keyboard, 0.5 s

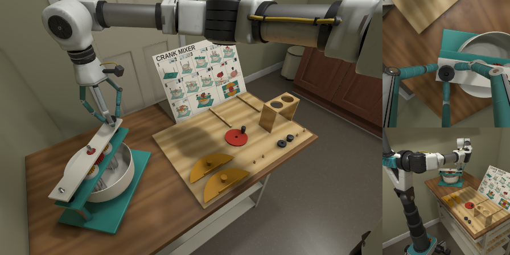R -281 422 486, 0 100 0, -56 0 -83, 37, tips 0 -25 199, 22 13 199, -22 13 199. Base. Camera 616, -3 70 72, 100 5 0

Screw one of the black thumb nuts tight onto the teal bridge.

> f1 q58 z3 index 1 1 0
